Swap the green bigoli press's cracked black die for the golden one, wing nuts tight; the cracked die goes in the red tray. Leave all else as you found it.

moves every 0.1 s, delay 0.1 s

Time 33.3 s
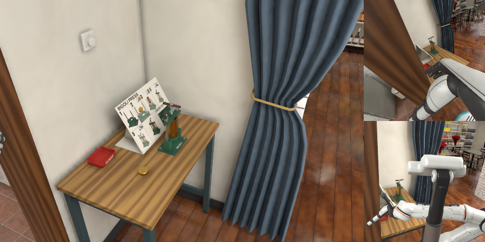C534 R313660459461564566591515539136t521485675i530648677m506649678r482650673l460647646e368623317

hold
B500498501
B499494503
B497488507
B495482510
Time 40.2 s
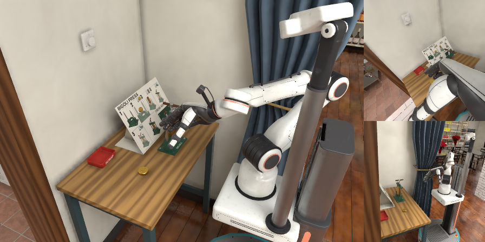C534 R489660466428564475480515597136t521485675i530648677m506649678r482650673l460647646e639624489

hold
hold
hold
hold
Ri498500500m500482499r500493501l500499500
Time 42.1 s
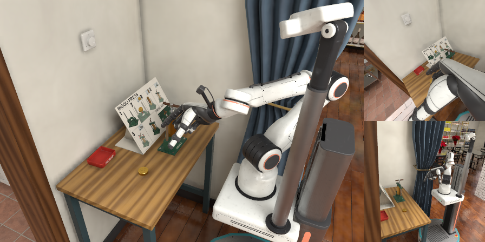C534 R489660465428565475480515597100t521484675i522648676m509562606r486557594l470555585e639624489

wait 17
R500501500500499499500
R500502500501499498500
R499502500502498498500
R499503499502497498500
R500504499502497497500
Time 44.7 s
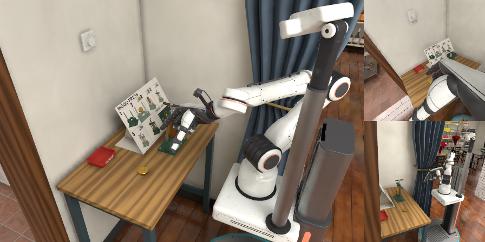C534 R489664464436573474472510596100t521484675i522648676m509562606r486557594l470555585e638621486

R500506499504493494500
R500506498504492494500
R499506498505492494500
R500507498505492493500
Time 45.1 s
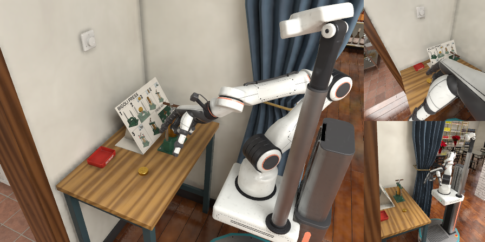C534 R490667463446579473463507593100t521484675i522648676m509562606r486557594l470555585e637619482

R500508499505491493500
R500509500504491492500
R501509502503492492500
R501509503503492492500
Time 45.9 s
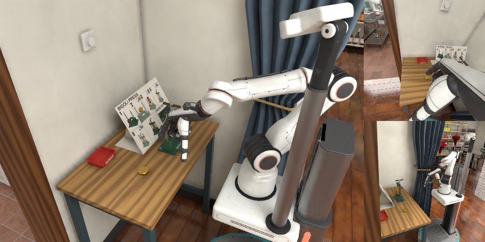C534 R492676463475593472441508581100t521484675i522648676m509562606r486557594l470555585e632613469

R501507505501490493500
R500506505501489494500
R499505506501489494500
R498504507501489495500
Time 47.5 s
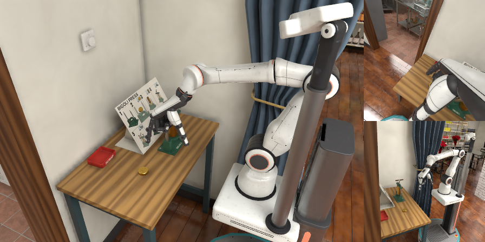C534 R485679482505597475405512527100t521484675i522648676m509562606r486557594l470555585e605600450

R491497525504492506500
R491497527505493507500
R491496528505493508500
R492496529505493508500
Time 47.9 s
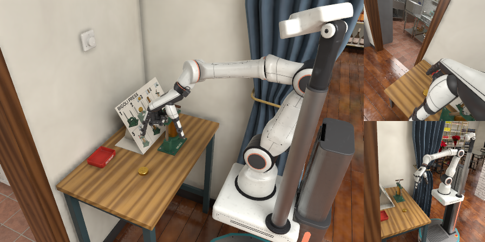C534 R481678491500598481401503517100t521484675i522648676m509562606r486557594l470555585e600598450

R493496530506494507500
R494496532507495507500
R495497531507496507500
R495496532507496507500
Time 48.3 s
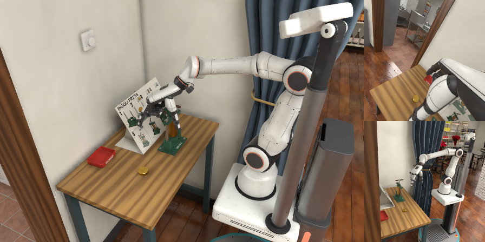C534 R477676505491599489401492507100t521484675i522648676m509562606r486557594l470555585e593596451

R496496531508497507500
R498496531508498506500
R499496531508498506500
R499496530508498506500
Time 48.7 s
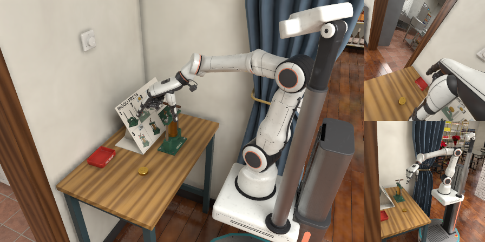C534 R475674519481598499402481500100t521484675i522648676m509562606r486557594l470555585e588595453

R500497529508499505500
R501497527508499504500
R502497526507499504500
R503496525507500504500
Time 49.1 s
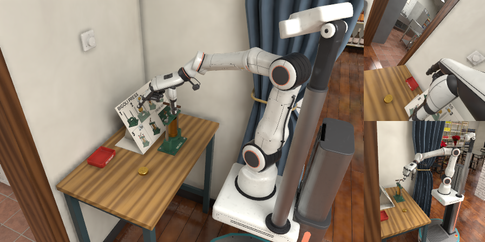C534 R474673534473596511404474493100t521484675i522648676m509562606r486557594l470555585e584595456

R503497523507500504500
R503497520506500503500
R503498519506500502500
R503498517505500502500
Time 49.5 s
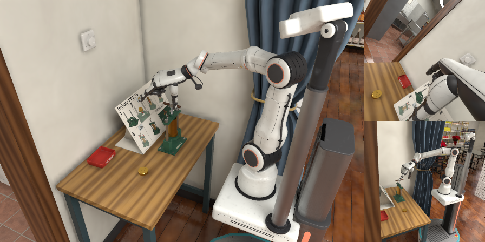C534 R475671543469593519405470491100t521484675i522648676m509562606r486557594l470555585e582595458

R503498515504501502500
R503498512504501501500
R503498509503500501500
R502498507502500501500
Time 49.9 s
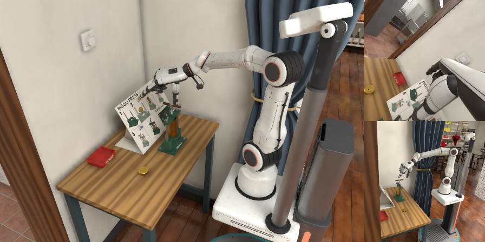C534 R476670550467591525406469489100t521484675i522648676m509562606r486557594l470555585e581594459

R501499504
R501500501501500500500
hold
hold
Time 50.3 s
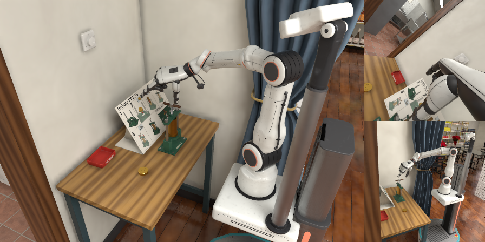C534 R477670552466590526406468488100t521484675i522648676m509562606r486557594l470555585e580594460

R500499500
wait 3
R501499499
hold
R500499500
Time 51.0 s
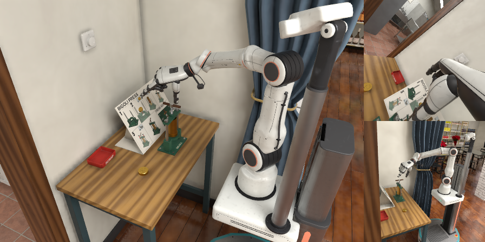C534 R477670552466590527406468488100t521484675i522648676m509562606r486557594l470555585e580594460

R500499500
hold
hold
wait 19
R500500515497501497500t500503501i500489502
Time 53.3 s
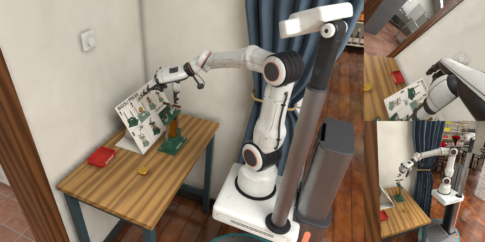C534 R476670552466590527406468488100t521484675i522648676m509562606r486557594l470555585e580594460

R500500531494502494500t500509501i500484502
R500504545490503491500t500511501i500483501
R500507551489504490500t500511500i500487500
R500513554490505490500t500512500i500487500
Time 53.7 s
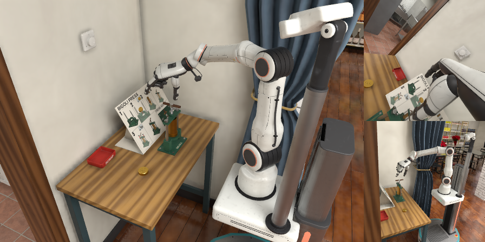C534 R477670563474595519403475493083t522493677i522632678m509562606r486557594l470555585e574595472

R501518554491506490500t500513500i500486500
R501522548493506491500t500513500i500494500
R501525541495506493500t500512500i500495500
R501525532497505494500t499500500i500498500
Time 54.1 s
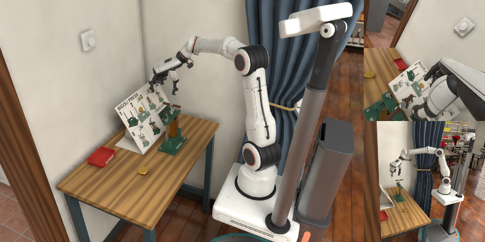C534 R478680588492600504400492505058t522510677i522617678m509562606r486557594l470555585e561604500

R501524524498504496500t500506500i500489500m500500498r500500498l500501499
R500519516499503497500t500501500i500499500m500499500r500500499l500501500
R501515511t500505500m500500501r500500501
R501507505t500506500i500498500m500500501r500500501l501500500
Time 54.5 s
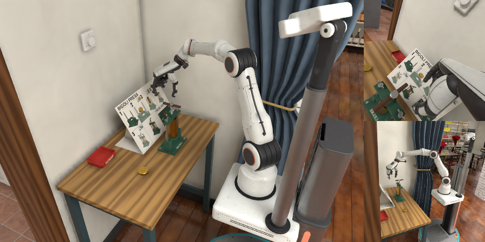C534 R479690598499600499401499510050t521515677i522611678m509561605r486557593l469556584e557610509

R501501501501501500500t500503500i500502500l501499500
hold
R500499498501500500500
R500501498
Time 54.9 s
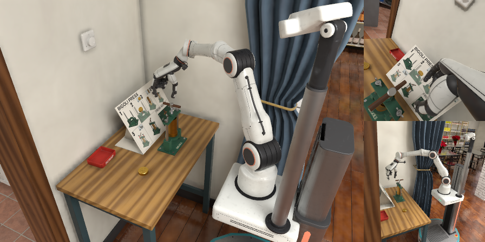C534 R479691599499600500401499511048t521519677i522614678m509562606r486557594l470555584e557610509

R500508495
R501516492
R501520490
R500520490501500500500
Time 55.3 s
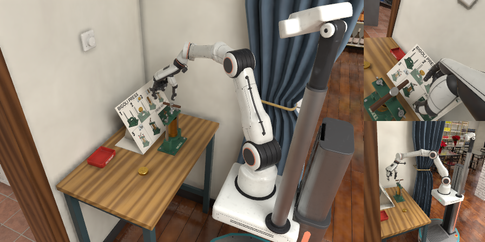C534 R479695598499600500401499511048t521519677i522614678m509562606r486557594l470555584e557610509

R501519492
R501516493
R502511493
R502508490
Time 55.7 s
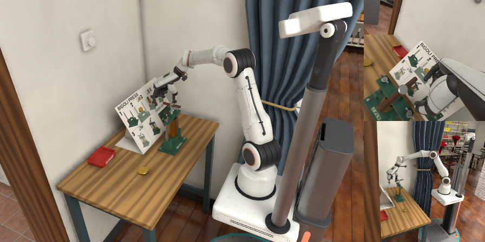C534 R479703595499600501401499511048t521519677i522614678m509562606r486557594l470555584e556610508

R503503489
R505500489
R508498490
R510499491
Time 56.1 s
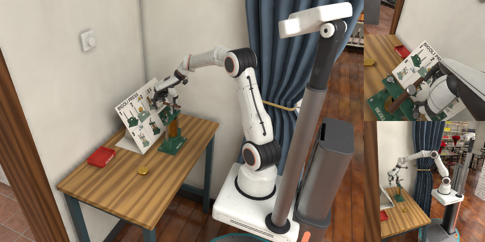C534 R480706590499600501401499511047t520520676i522614678m509562606r486557594l470555584e558607505

R512499492t502497500
R515500494t503495500
R516500500t502492500
R516500505t501492500
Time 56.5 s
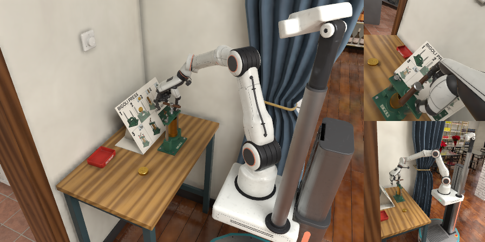C534 R485706588499600501401499511044t522522676i522614678m509562606r486557594l470555584e560605502

R513500511t499493500
R509500515
R502500516t497496500
R496499516t496498500
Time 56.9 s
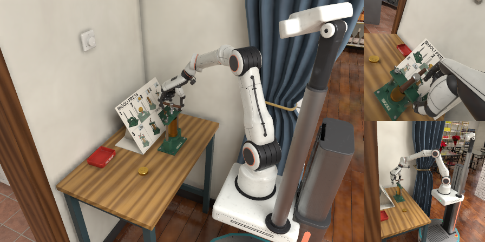C534 R489706591499600501401499511050t525516676i522614678m509562606r486557594l470555584e561606505

R490499512t495500500
R487499507
R486499501t496504500
R488499497t498505500
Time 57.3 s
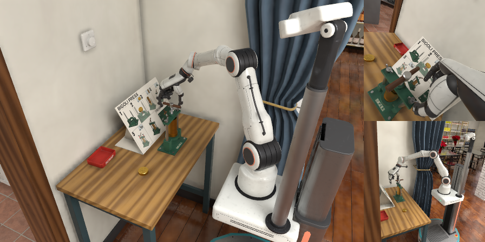C534 R485706597499600500401499511055t521512676i522614678m509562606r486557594l470555584e558610510

R493499496t499507500
Rt500507501
Rt501508501
Rt502507500
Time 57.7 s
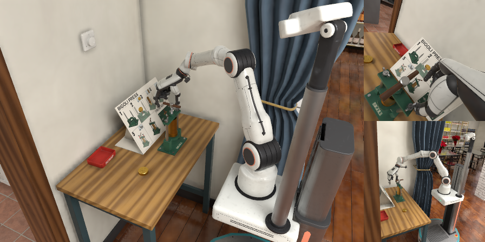C534 R482706597499600501401499511051t518516677i522614678m509562606r486557594l470555584e557610509

R500499499t503506500
Rt503505500
Rt504503500
R497499495
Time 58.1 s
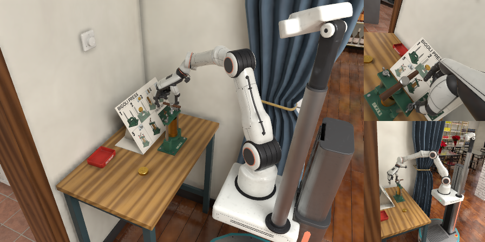C534 R482706597499600501401499511047t519520677i522614678m509562606r486557594l470555584e557610510

R491499489
R492498483
R498498480t503501499
R507499481
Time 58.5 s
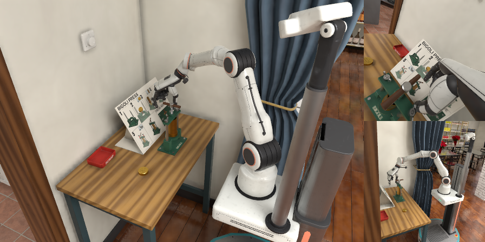C534 R479706592499600501401499511045t520521677i522614678m509562606r486557594l470555584e557608506

R515499484t504498500
R520499493t503496500
R520500501t502494500
R517500509t500493500
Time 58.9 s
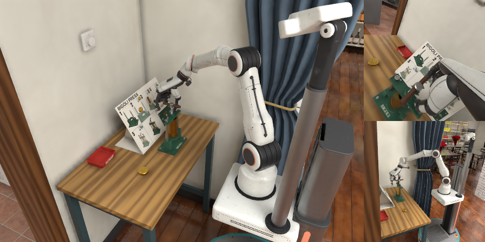C534 R485706587499600501401498511043t524523676i522614678m509562606r486557594l470555584e561605502

R513500516t498493501
R504500519t497494501
R496500519t496496500
R489499514t495499500
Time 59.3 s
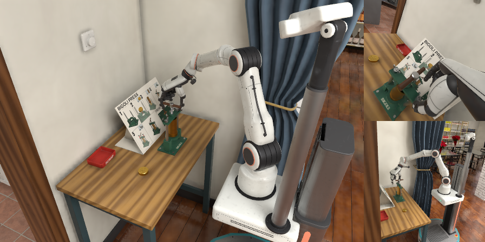C534 R489706594499600501401499511052t525515677i522614678m509562606r486557594l470555584e560608507

R483499508t495501500
R481499499t495504500
R482499491t497506500
R488498484t499507500
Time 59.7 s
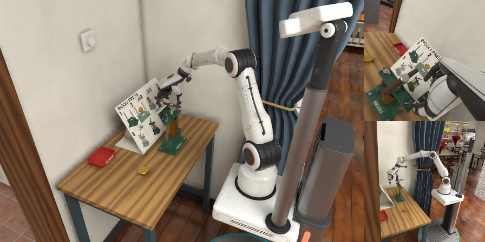C534 R482706597499600500401499511055t519512677i522614678m509562606r486557594l470555584e557610509

R495498480t501508500
R503499479t504507500
R510499480t508504500
R517499487t509501500
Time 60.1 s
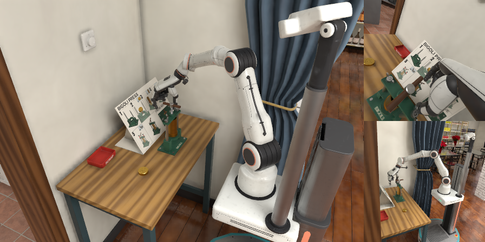C534 R480706591499600501401499510046t514521676i522614678m509562606r486557594l470555584e557608505

R521500495t508497501
R520500505t505494501
R516501512t502493501
R510500518t499493500
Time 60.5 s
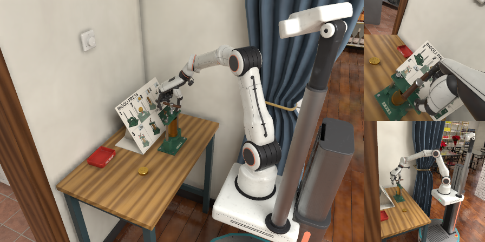C534 R487706589499600501401499511044t526523677i522614678m509562606r486557594l470555584e561606503

R501500519t496494500
R493499517t494496500
R486499512t493500500
R482499505t493502500
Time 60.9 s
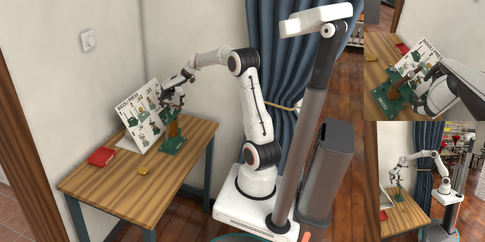C534 R487706596499600500401499511054t525513677i522614678m509562606r486557594l470555584e559610509

R481499496t495505499
R484499487t497506499
R491498482t500507499
R499497480t502507500
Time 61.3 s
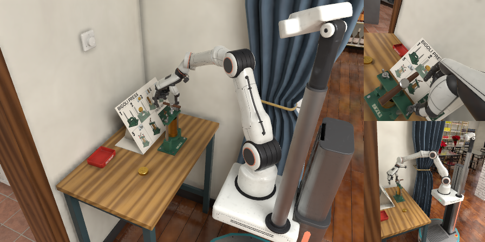C534 R480706594499600501401499511052t516515676i522614678m509562606r486557594l470555584e557609508

R507498479t506505501
R514499483t507503501
R520500491t508499501
R521500500t506496501
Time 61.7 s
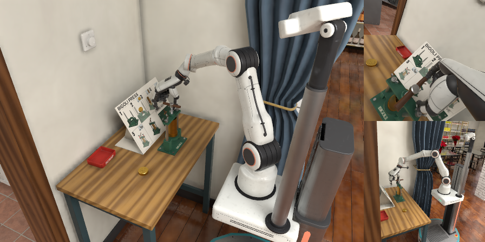C534 R483706588499600501401499510041t519526676i522614678m509562606r486557594l470555584e560606502

R519500508t504493501
R513500515t501493500
R506500519t497493500
R497499519t495495500
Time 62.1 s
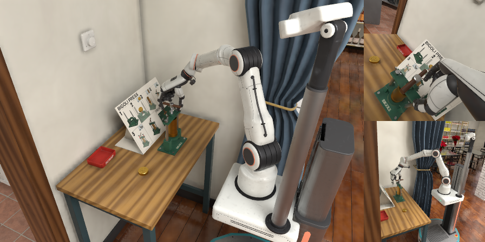C534 R489706591499600501401499511048t528519677i522614678m509562606r486557594l470555584e561607505

R490499516t493498500
R484499509t493501500
R481499500t494504499
R483499491t496506499
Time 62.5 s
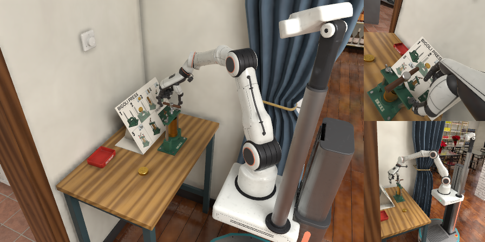C534 R485706597499600500401499511055t523512677i522614678m509562606r486557594l470555584e558610510

R487498484t498507499
R494498482t501507500
R500498483
R505499486t506504501
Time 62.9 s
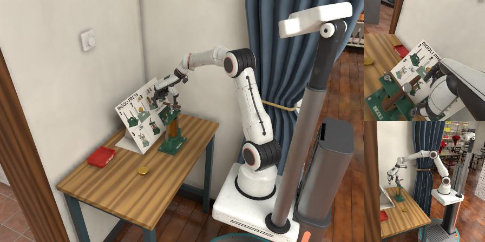C534 R479705592499600501401499511048t515518676i522614678m509562606r486557594l470555584e557608506

R506499490t507502501
R503497495t508499501
R498493499i500498499
R496486502t501502495i500492489
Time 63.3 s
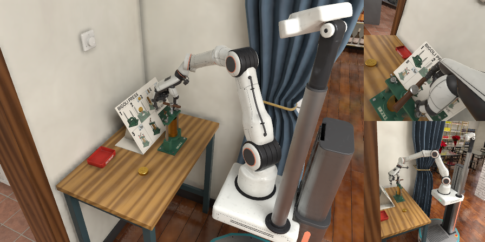C534 R480705589499600501401499511046t523521677i522614678m509562606r486557594l470555584e558607504

R497481502t499508487i501488479
R513488502t500510479i502490482
R536503504t499504488i502491491
R545513504t500502491i501496498
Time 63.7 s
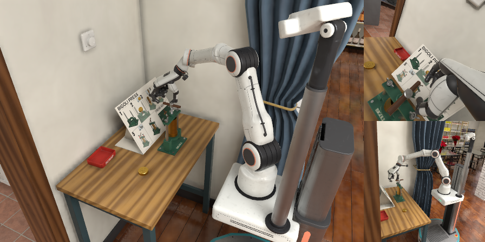C534 R483700590499600501401499511028t523531660i523600657m509562606r486557594l470555584e560606503

R539512503t501506496i501496499
R523507501t501504497i500497500
R509503500i500497500
Rt500501500
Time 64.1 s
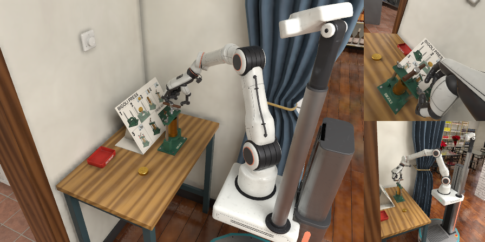C534 R497704592498600501401498511022t524535655i524595657m509562605r486557594l470555584e564605503

hold
Rt501505499i501495498m500500498r500500498l500501499
Rt500503500i500499500m500501500r500500499l500500501
R501499498t500503499i500497499m500501500l501500500
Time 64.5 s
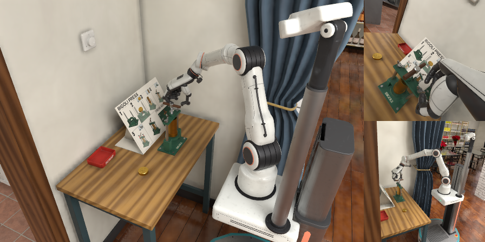C534 R496704592499600501401499511017t524538654i525592656m509562604r486557593l470556584e564605503

Rt501506498i501494498m500500497r500501497l500500497
R501499498t500501500i500501500m500500501r500500501l501500500
Rt500499501l500500501
hold
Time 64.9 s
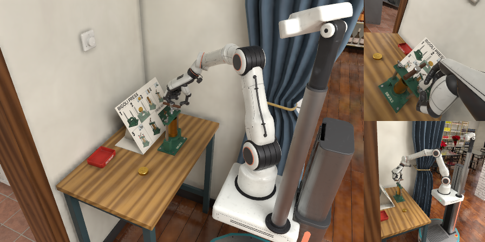C534 R497704591499600501401499511013t524542653i525590655m509562604r486557592l470555583e564605503

hold
R501506499500507501500
R501513499500513501500
R501514498500510500500
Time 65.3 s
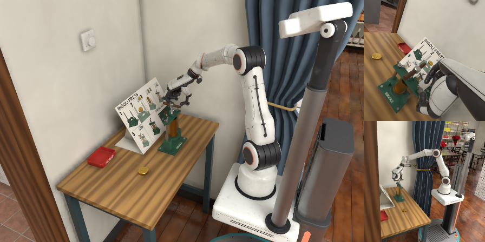C534 R497707591498600500402498518016t524540654i525593656m509562606r486557594l470555584e564604501

R501512498500505500500
R501508499
hold
hold
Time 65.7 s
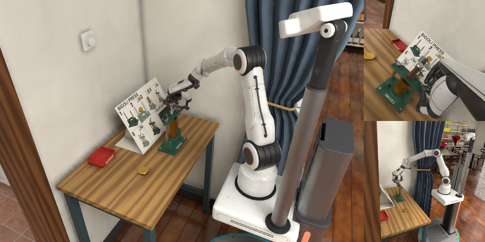C534 R497711591498600500403498525016t524540654i525593656m509562606r486557594l470555584e564604501

Rt500504500i500498500
Rt500506500i500496500
hold
Ri500496500
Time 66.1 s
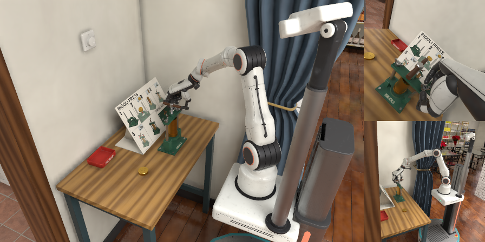C534 R497711591498600500403498525010t524545654i525590656m509562605r486557594l470555584e564604501

Ri500496500
Rt500501500i500495500
Rt500502500i500495500
Rt500503500i500495500
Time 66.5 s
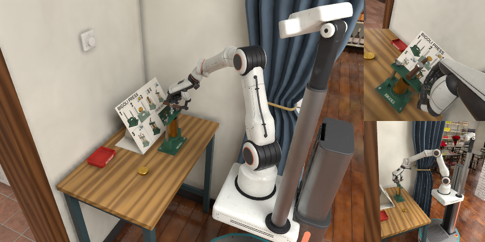C534 R497711591498600500403498525006t524547654i525586657m509562605r486557594l470555584e564604501

Rt500503500i500500499
Rt500503500i500501499
Rt500499500i500501500
Rt501501499i501496499m500500499r500500499l500500499
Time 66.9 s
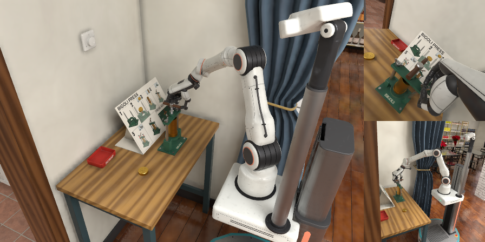C534 R497711591498600500403498525003t524549655i525586656m509562606r486557594l470555584e564604501

Rt501504497i501492497m500499495r500500496l501500496
Rt501508497i501490496
Rt501507497m500500495r500500496l501501496
R501499499500496500500m500500495r500500496l501501496
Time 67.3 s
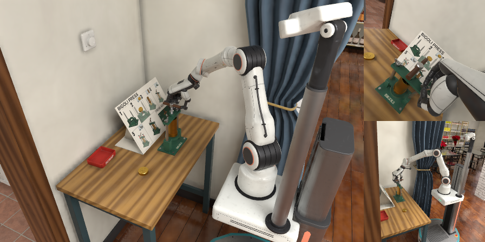C534 R497711591498600500403498525001t524550654i525583656m509562600r486557590l470556580e564604501

R501498499500492500500t501507497r500500496
R501498499500490500500m500500496r500501496l500501497
R500498499500490500500m500500496r500501496l500501497
R501498499500494500500
